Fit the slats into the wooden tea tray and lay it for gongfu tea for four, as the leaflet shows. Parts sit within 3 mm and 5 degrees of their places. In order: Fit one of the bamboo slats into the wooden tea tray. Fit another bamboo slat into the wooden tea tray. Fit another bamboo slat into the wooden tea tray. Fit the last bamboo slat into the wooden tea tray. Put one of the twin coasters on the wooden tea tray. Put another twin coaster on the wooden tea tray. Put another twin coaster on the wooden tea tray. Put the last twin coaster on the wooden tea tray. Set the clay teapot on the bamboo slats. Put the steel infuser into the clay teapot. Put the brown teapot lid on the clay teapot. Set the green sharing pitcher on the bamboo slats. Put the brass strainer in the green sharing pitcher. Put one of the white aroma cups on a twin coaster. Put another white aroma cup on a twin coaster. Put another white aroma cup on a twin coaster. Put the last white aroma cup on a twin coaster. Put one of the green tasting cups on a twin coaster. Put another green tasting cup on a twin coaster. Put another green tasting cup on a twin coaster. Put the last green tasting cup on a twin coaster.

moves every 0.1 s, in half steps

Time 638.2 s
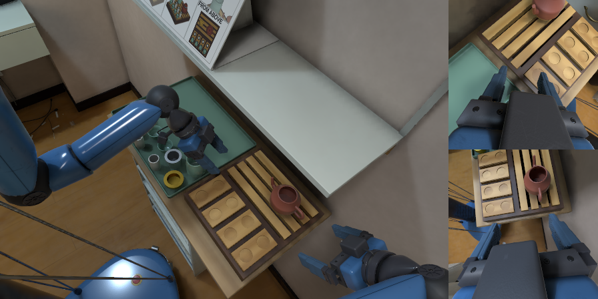C555 R558658300463577552581499559094e504615246 L505672360559578481469500405060e407637324

R512498481500504500500 L498498501 B495500510
R514498476500506500500 B494500512
R517498470500508500500 B493500515
R522498466500508500500 L500500500500500500503 B492500518
R525500463500508500500 L500500500 B491500520
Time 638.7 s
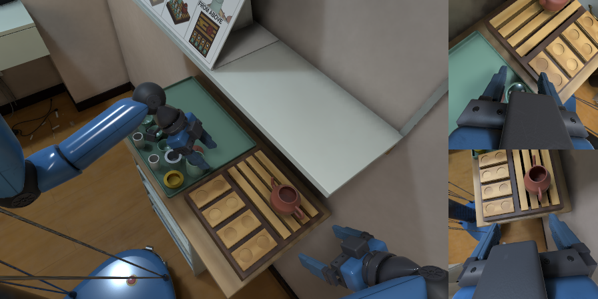C555 R558658300463577552581500558094e504614246 L497672364560578484474500403060e401637322

R525500459500508500500 B491500521
R523498459500508500500 B490500521
R523498459500510500500 L500500500500500500497 B490499521
R523500459500510500500 B490499521
R522500462500508500500 L499498498500500500497 B491500520
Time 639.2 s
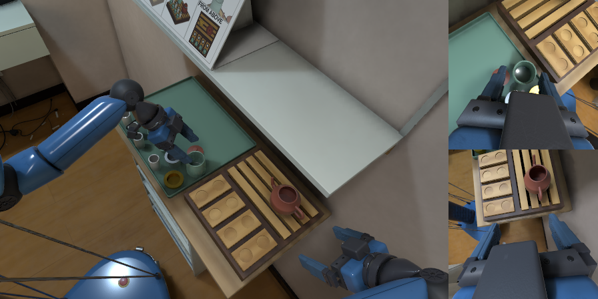C555 R558658299463576553582500558094e503613246 L484672368561578489482500402061e392637320

R524500466500506500500 B492500518
R519500472500506500500 B493500516
R514500476500506500500 B494500514
R512500481 B495500511
R508500486500502500500 L500500500500500500503 B497500507
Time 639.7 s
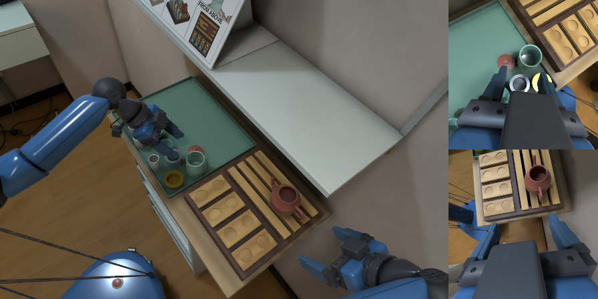C555 R558658299463576553581500558094e503613247 L475672371561578492488500401060e386637317

R504500492
L500500500500500500497
hold
L500500500500500500497
hold
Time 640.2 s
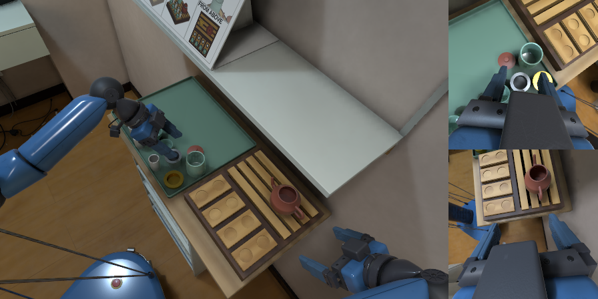C555 R558658299462576553581500558094e503613247 L474672372562578493488500401060e385637317

hold
hold
hold
L500500500500500500503
hold
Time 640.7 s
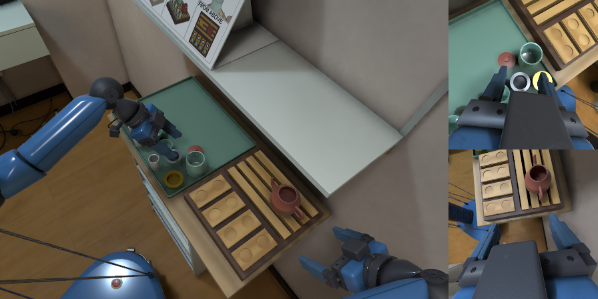C555 R558658299463576553581500558094e503613247 L474672372562578493488500401060e385637317

hold
hold
L498506501500500500503
L498514501500500500497
L498524501
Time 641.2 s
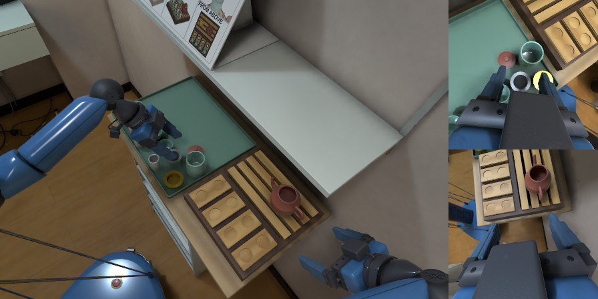C555 R558658299463576553581500558094e503613247 L474674372562578493488500401064e385637317

L499532498
L499536496
L499534496
L497526499
L497520499
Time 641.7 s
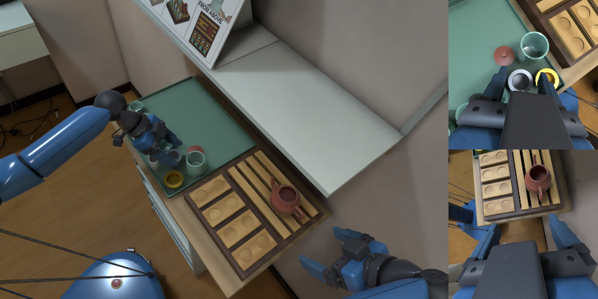C555 R558658299463576553581500558094e503613247 L474683371562578493488500401060e384637316

L500514500
L500512500500500500503
hold
hold
hold
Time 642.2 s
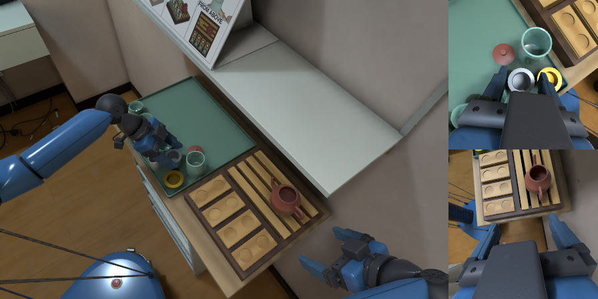C555 R558658299463576553581500558094e503613247 L474685371562578493488500401060e384637316

L500500500500500500503
L500500500500500500497
hold
hold
L500498500500500500497
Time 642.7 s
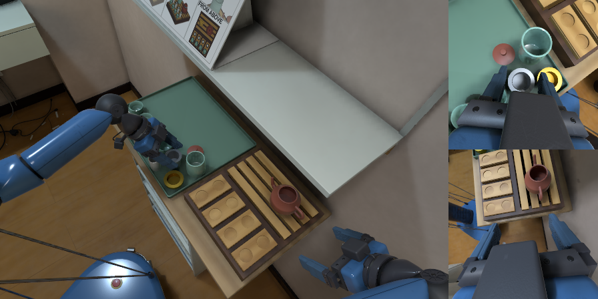C555 R558658299463576553581500558094e503613247 L474685371562578493488500401060e384637316

hold
L500500500500500500497
hold
L500500500500500500497
hold
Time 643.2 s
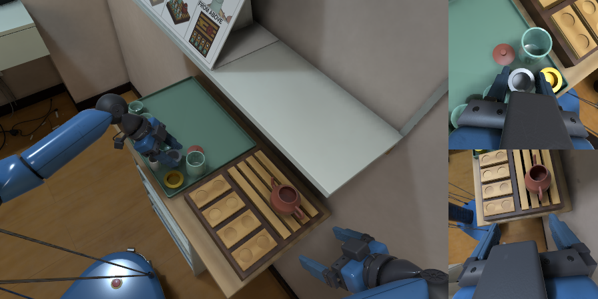C555 R558658299463576553581500558094e503613247 L474685371562578493488500401051e384637316

L500500500500500500497
hold
L498498501500500500497
hold
L499500498
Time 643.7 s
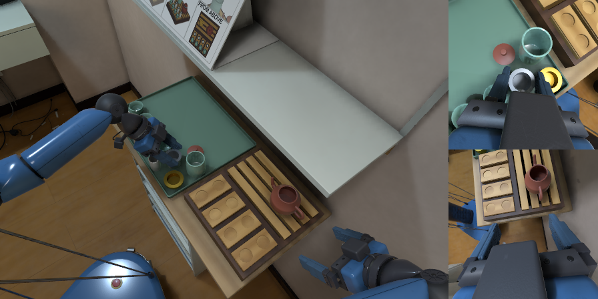C555 R558658299463576553581500558094e503613247 L474685371562578493488500401049e384637316

hold
hold
hold
L500494500
L500490500
L499488503
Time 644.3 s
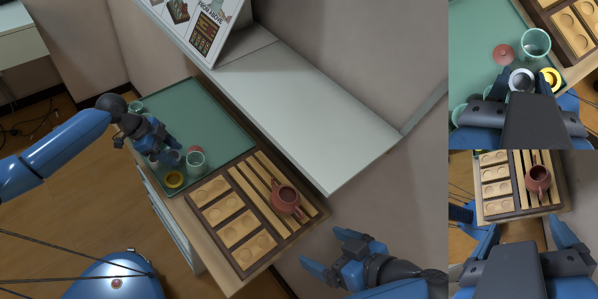C555 R558658299463576553581500558094e503613247 L474684371562578493488500401049e384637316

L499488503
L501488502
L500490500
L500494500
hold
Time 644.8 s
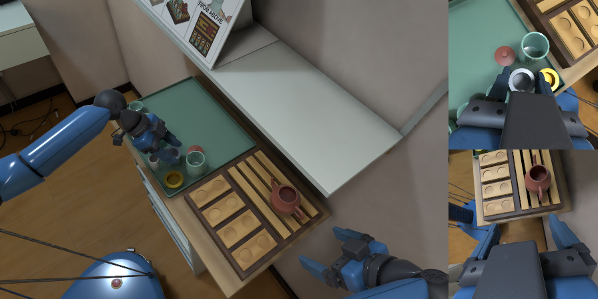C555 R558658299463576553581500558094e503613247 L474682372562578493488500401049e384637316

hold
L500492500
L502482499
L502466499
L501454497
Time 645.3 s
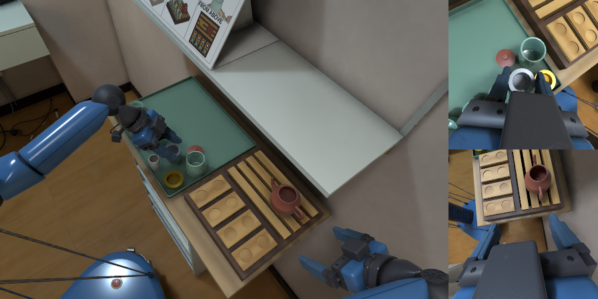C555 R558658299463576553581500558094e503613247 L474678371562578493488500401049e384637316

L508446497500496500500
L519446495500494500500
L532454488500492500500
L542464482500488500500
L547478478500488500500
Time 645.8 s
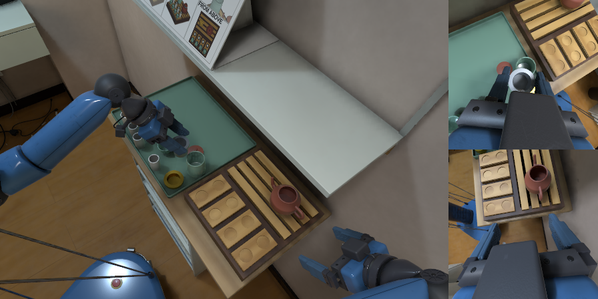C555 R558658299463576553581500558094e503613247 L482664368562579498497500400049e386638320

L549490476500488500500
L552494474500488500500
L555496471500488500500
L558496472500486500500
L559494476499486498500
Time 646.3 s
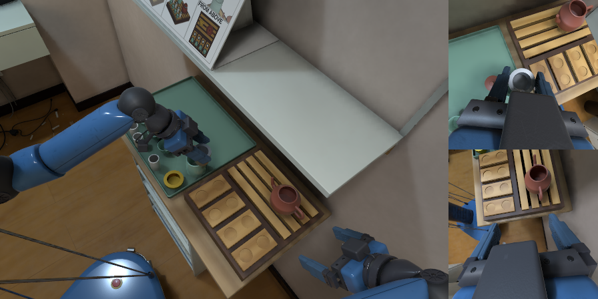C555 R558658299463576553581500558094e503613247 L498663361561579506509500400049e391638325

L556494477499488498500
L552492474500488500500
L554492474500488500500
L557494475500488500500
L556494473500486500500
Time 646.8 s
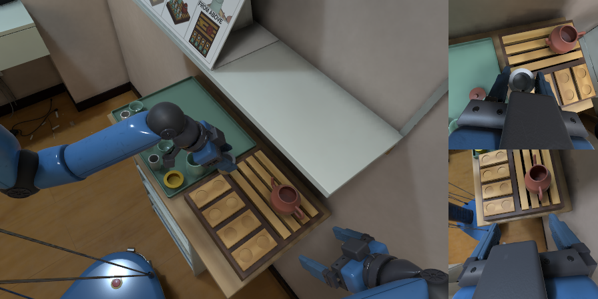C555 R558658299463576553581500558094e503613247 L513661354560579514521500402049e402638329

L555494471499486498500
L554494474499488498500
L554496474500488500500
L554494474500488500500
L556494473500488500500
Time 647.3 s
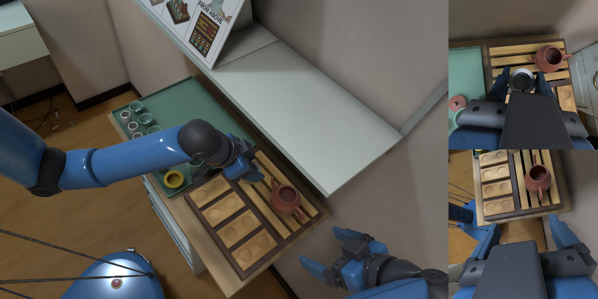C555 R558658299463576553581500558094e503613247 L529660347558579521534500406049e416635329

L556494473498486501500
L554496474498486501500
L554496474500488500500
L552494474500488500500
L547496476500490500500
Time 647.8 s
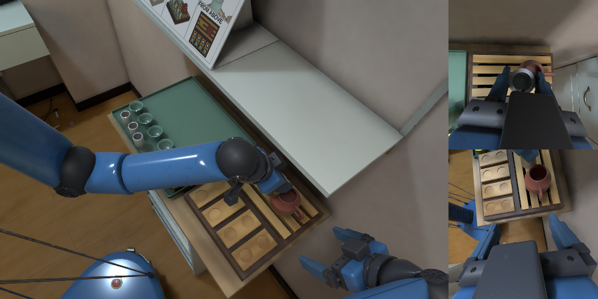C555 R558658299463576553581500558094e503613247 L544659340555579528545500411049e432629326

L537500480500492500500
L526502484499494498500
L517500489499494498500
L512500491
L509498495500498500500
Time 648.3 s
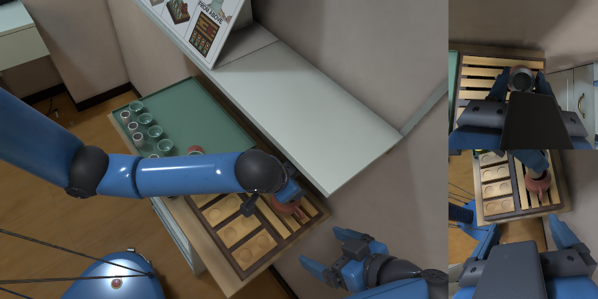C555 R558658299463576553581500558094e503613247 L550660336553579530550500413049e440626324

L505498496
hold
L500500500
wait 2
L501500502
L501502502
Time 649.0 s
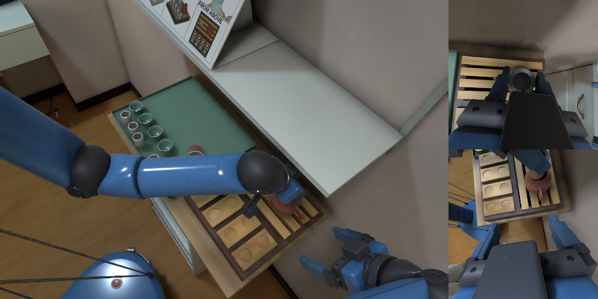C555 R558658299463576553581500558094e503613247 L551660336553579531550500414049e441625323

L501502502
L501502504
L501502504
L501500502
hold
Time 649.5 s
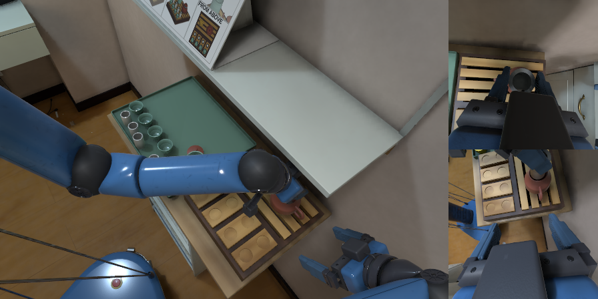C555 R558658299463576553581500558094e503613247 L551660337553579531550500414049e441625324

hold
L500500500
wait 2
L500502500
L500504500
L500508500
L500512500
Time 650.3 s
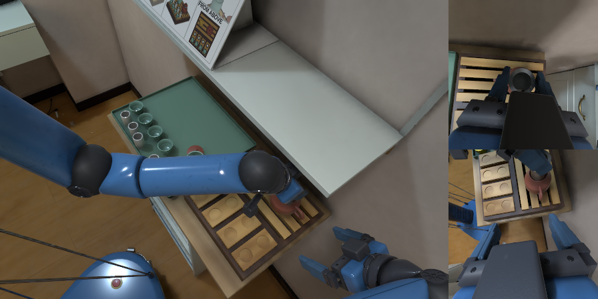C555 R558658299463576553581500558094e503613247 L552662337553579531550500414049e441625324

L498514501
L496514501
L498514501
L498512501
L498512501
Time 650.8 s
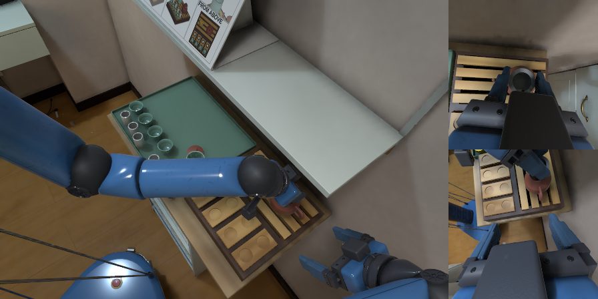C555 R558658299463576553581500558094e503613247 L551666337553579531550500414049e440625324

L500512500
L500510500
L500508500
L500506500
L500504500
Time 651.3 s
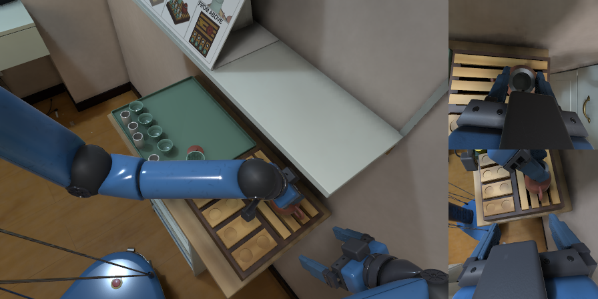C555 R558658299463576553581500558094e503613247 L552669337553579531550500414049e440625324

hold
L499502498
hold
hold
L500500500500500500513
hold
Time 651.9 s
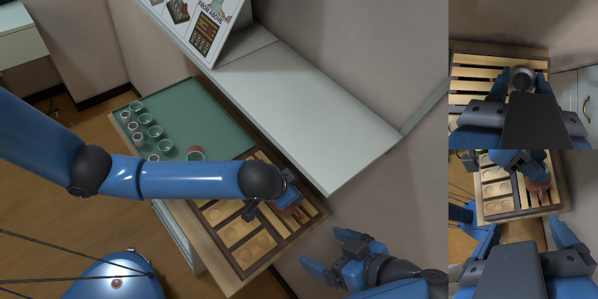C555 R558658299463576553581500558094e503613247 L552669337553579531550500414049e440625324

hold
hold
hold
hold
L497492499
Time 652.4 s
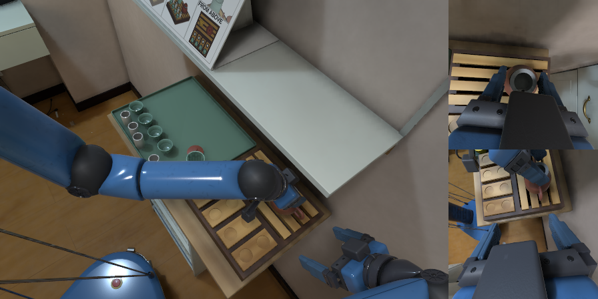C555 R558658299463576553581500558094e503613247 L552669337553579531550500414062e440625324

L495484498
L489478500
L482476504500504500497
L467486521502508499500
L451498539502512499500
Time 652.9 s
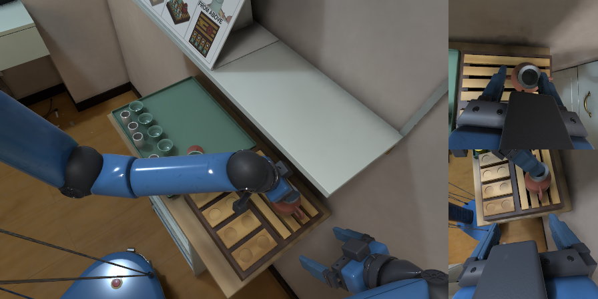C555 R558658299462576553581500558094e503613247 L546665340555579529546500411059e436628325

L440504550500514500500
L435504556500516500497
L433506556500516500500
L435506556499516498497
L439506554502518499500
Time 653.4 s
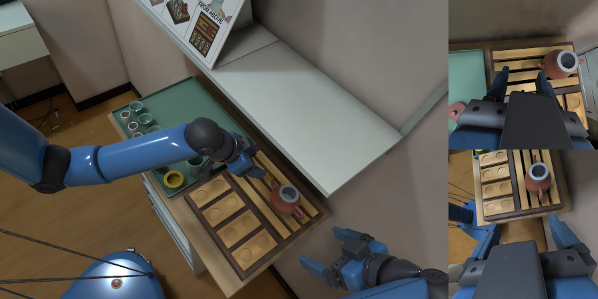C555 R558658299463576553581500558094e503613247 L528666355559578519532499405053e417635330

L439510554502520499497
L436512553500520500500
L436512551500522500497
L437512549500524500500
L437514549500524500497
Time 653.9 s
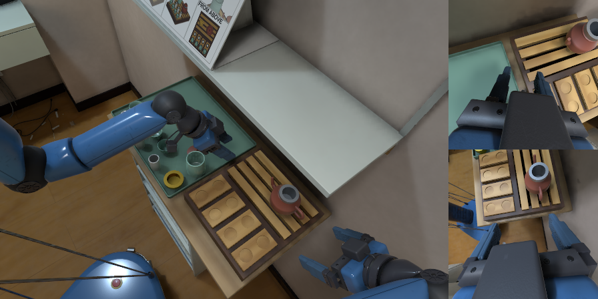C555 R558658299463576553581500558094e503613247 L510669369562578506510499401044e404637331

L436514551500522500500
L436514551501522502497
L439522542503522501500
L443532531502518499497
L454542519500512500500
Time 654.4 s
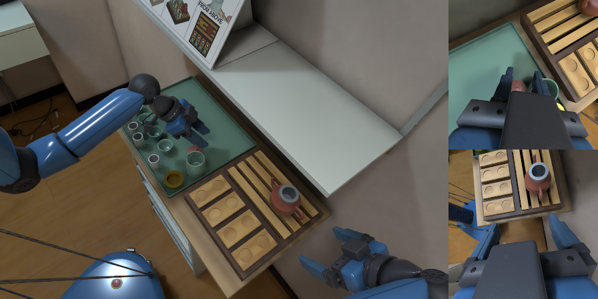C555 R558658299463576553581500558094e503613247 L494676381563578494491500400038e398638331

L465546509501508502497
L479540501501504502500
L490532497500502500497
L496524500
L498516501500500500497
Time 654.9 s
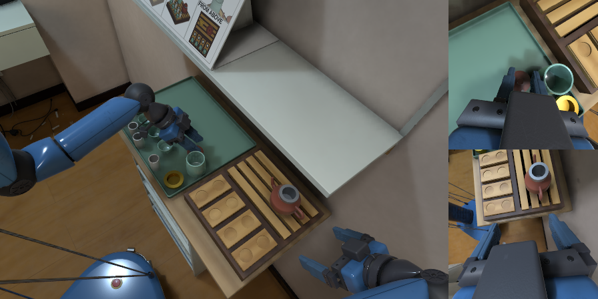C555 R558658299463576553581500558094e503613247 L489685381562578492488500401029e396638329

L500508500
L500502500500500500497
hold
L500500500500500500497
hold
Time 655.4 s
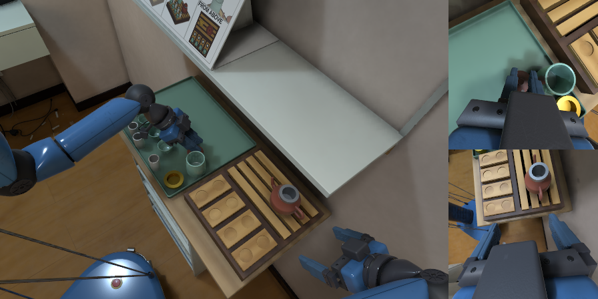C555 R558658299463576553581500558094e503613247 L490686381562578492488500401023e396638329

L500504500
L499510503
L497514503
L499514503
L498512501501500502503
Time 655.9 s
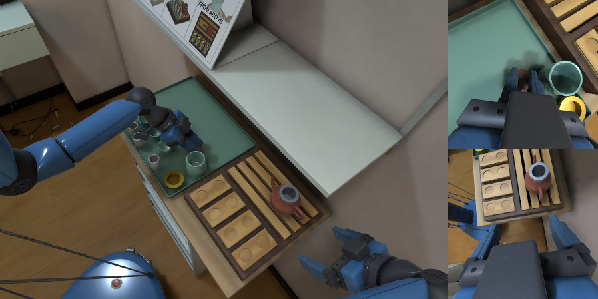C555 R558658299463576553581500558094e503613247 L489689382562578492488500401023e397638330

L498510501
L500504500500500500500
L500500500
L500500500500500500497
hold
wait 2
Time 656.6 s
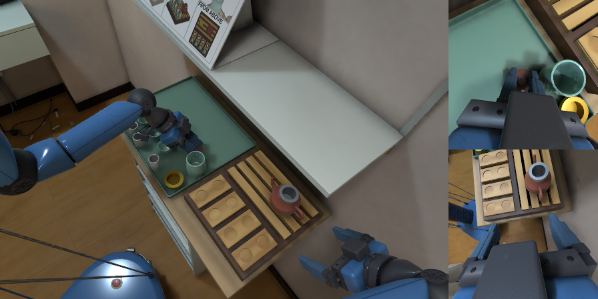C555 R558658299463576553581500558094e503613247 L489690382562578492488500401023e397638330

hold
hold
hold
L498500501500500500497
hold
L499500498500500500497
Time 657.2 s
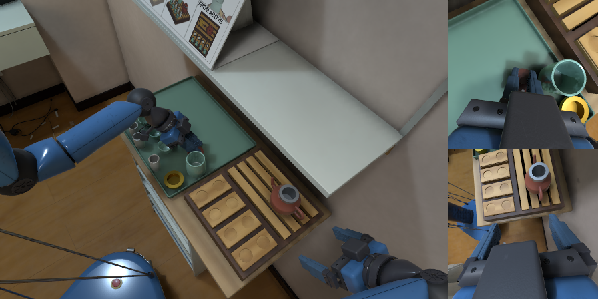C555 R558658299463576553581500558094e503613247 L489690382562578492488500401017e397638330

hold
L500498500500500500497
hold
L500500500500500500497
L500500500
